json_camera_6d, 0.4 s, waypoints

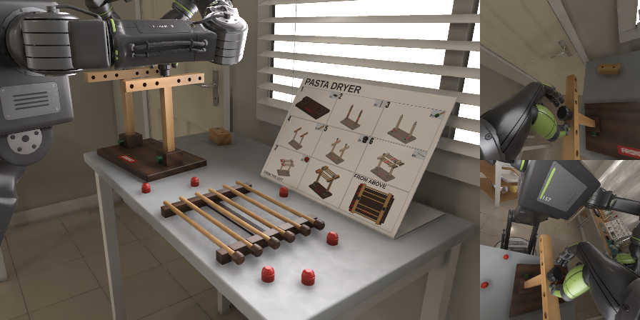R -204 -256 1048, 0 95 33, -98 7 -21, 43, tips 15 18 124, 23 77 125, 6 76 125, -10 40 66, -21 39 59. L -357 -313 1208, -1 95 32, -31 30 -90, 43, tips 15 -18 124, 24 -76 125, 6 -76 125, -10 -40 66, -21 -39 59. Base. Camera 401, 0 -95 -33
{"right": {"position": [-0.204, -0.256, 1.048], "rotation": [0.216, 0.319, -0.923, -0.976, 0.067, -0.206], "gripper": 0.043, "thumb": [0.015, 0.018, 0.124], "index": [0.023, 0.077, 0.125], "middle": [0.006, 0.076, 0.125], "ring": [-0.010, 0.040, 0.066], "little": [-0.021, 0.039, 0.059]}, "left": {"position": [-0.357, -0.313, 1.208], "rotation": [0.951, 0.104, -0.291, -0.309, 0.304, -0.901], "gripper": 0.043, "thumb": [0.015, -0.018, 0.124], "index": [0.024, -0.076, 0.125], "middle": [0.006, -0.076, 0.125], "ring": [-0.010, -0.040, 0.066], "little": [-0.021, -0.039, 0.059]}, "base": [0.000, 0.000, 0.000]}

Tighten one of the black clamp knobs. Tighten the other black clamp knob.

{"right": {"position": [-0.204, -0.253, 1.049], "rotation": [0.216, 0.319, -0.923, -0.976, 0.067, -0.205], "gripper": 0.044, "thumb": [0.015, 0.017, 0.124], "index": [0.024, 0.076, 0.125], "middle": [0.006, 0.077, 0.125], "ring": [-0.010, 0.041, 0.066], "little": [-0.021, 0.039, 0.059]}, "left": {"position": [-0.357, -0.310, 1.208], "rotation": [0.950, 0.105, -0.295, -0.313, 0.313, -0.897], "gripper": 0.044, "thumb": [0.015, -0.018, 0.124], "index": [0.024, -0.076, 0.125], "middle": [0.006, -0.077, 0.125], "ring": [-0.010, -0.040, 0.065], "little": [-0.021, -0.039, 0.060]}, "base": [0.000, 0.000, -0.001]}
